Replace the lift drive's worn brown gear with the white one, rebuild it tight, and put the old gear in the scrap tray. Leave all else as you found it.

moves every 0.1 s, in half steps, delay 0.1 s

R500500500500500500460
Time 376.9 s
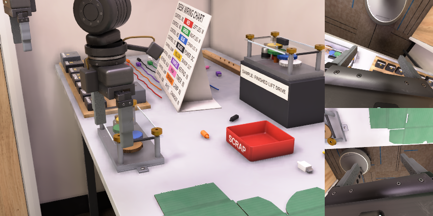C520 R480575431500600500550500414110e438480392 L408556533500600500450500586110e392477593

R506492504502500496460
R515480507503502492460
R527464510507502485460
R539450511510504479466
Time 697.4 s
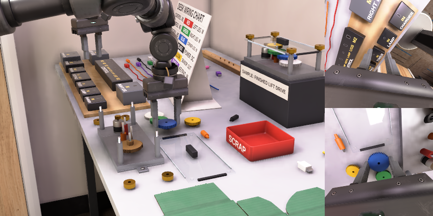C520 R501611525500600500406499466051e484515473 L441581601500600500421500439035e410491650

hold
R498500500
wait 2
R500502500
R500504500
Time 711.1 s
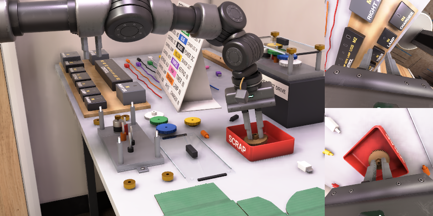C520 R557609499517598502402517509015e484528481 L441581601500600500421500439035e410491650

R502506500
R500506500
R500506500
R500508500
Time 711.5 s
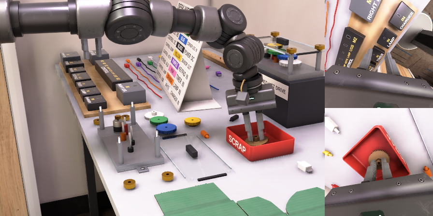C520 R557611499517598502402517509015e484530482 L441581601500600500421500439035e410491650

R500508500
R500506502
R500500500
hold
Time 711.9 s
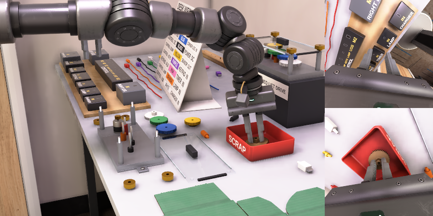C520 R557611499517598502402517509015e484531483 L441581601500600500421500439035e410491650

hold
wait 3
R500500502500500500515
hold
hold
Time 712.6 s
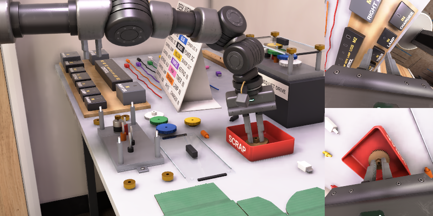C520 R557611499517598502402517509015e484531483 L441581601500600500421500439035e410491650

hold
hold
hold
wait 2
R498482500
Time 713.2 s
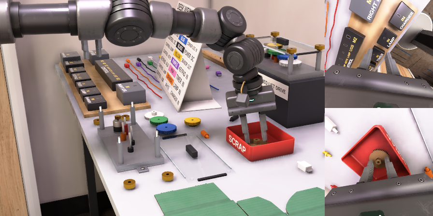C520 R557612499517598502402517509030e484531483 L441581601500600500421500439035e410491650

R496464500
R488444503500498500500
R478434506498496502500
R467428513498494502500
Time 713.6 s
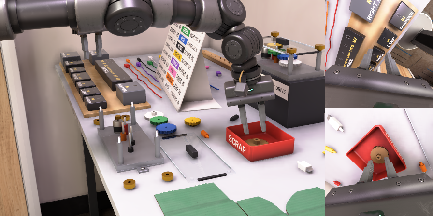C520 R556603499517598502402517508030e484525480 L441581601500600500421500439035e410491650

R459434517498492504500
R450454530498490506500
R443478543498488506500
R438496551499486508500
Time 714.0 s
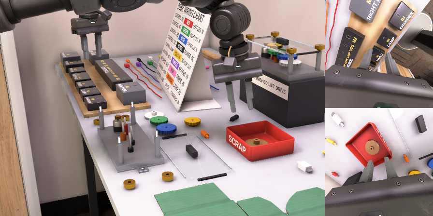C520 R547592504515599502401515501030e483512474 L441581601500600500421500439035e410491650

R436500551499486508500e498492502
R436500551499488508500
R436498551499488508500
R436500553499486510500
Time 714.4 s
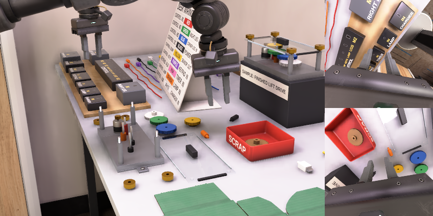C520 R534592515510600501401510492030e482509474 L441581601500600500421500439035e410491650

R436502553499486510500
R436502553499488508500
R438500553499488508500
R438500551499488508500e493490533
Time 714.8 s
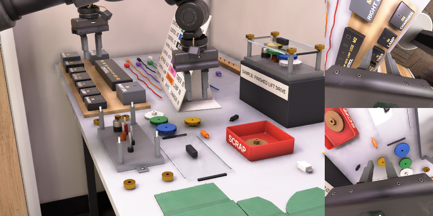C520 R521592526504600501402504483030e482507477 L441581601500600500421500439035e410491650

R440502551498488506500e493490533
R440508555498488504500
R442512559500490502500
R444516559500490500500
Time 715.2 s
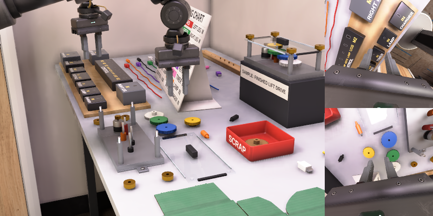C520 R508593537500600500403500474030e480506484 L441581601500600500421500439035e410491650

R444516559500490500500
R440514559500490500500
R444516557502492500500
R457536543502494500500
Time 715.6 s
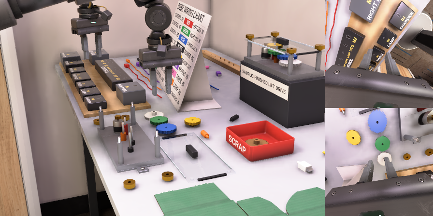C520 R497596549500600500405500468030e478508493 L441581601500600500421500439035e410491650

R474554530
R489556515
R498544504
R500524498
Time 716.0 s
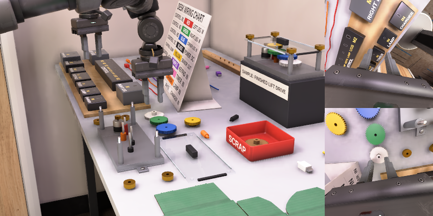C520 R492606555500600500406500466030e478514498 L441581601500600500421500439035e410491650

hold
hold
hold
hold
R500504500500500500503
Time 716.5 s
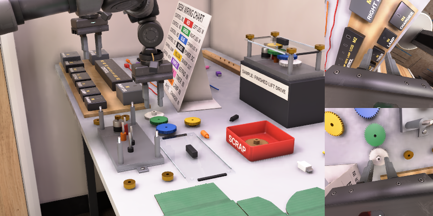C520 R492608554500600501406500466030e478516498 L441581601500600500421500439035e410491650

R500508500
R500514500
R498516500500500500495
R498518500
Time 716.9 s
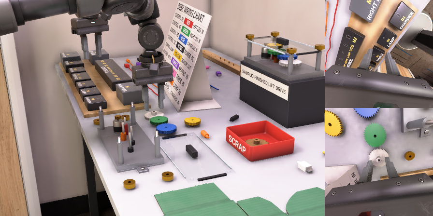C520 R492610554500600500406500466033e478518499 L441581601500600500421500439035e410491650

R500518500
R500516500
R500512500
hold
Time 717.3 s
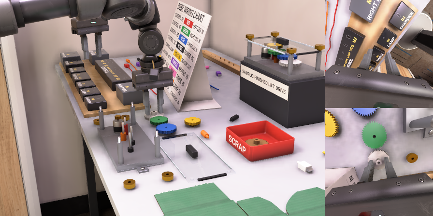C520 R492613554500600500406500466028e478520499 L441581601500600500421500439035e410491650

hold
R500498500500500500492
hold
hold
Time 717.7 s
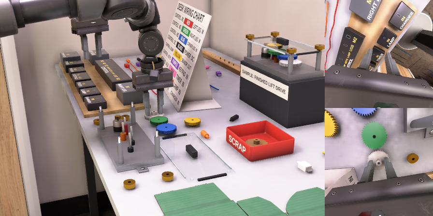C520 R492614554500600500406500466023e478520499 L441581601500600500421500439035e410491650

R500500500500500500492
hold
R500500498500500500493
hold
R500500500500500500493
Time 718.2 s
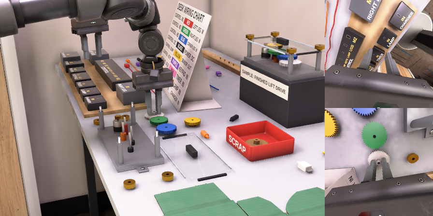C520 R492614554500600500406500466016e478520499 L441581601500600500421500439035e410491650

hold
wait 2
R498484498
R498466498
R500444494
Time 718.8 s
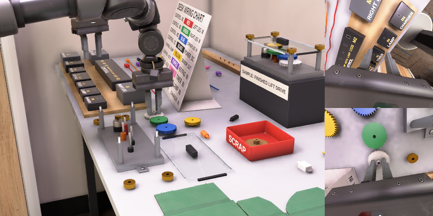C520 R492613554500600500406500466016e478519499 L441581601500600500421500439035e410491650

R497432490500502500500
R499426486500504500500e495442482
R494430480498506502500e490436481
R494440472498508500500e494442472
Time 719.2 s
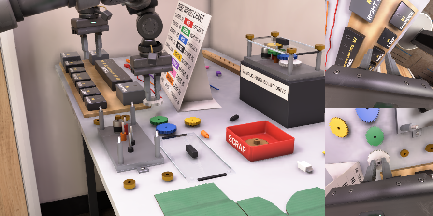C520 R491600553500600501406501467016e478510496 L441581601500600500421500439035e410491650

R493450462500510500500
R492470444500512500500
R489488431500514502500
R488496425500514502500
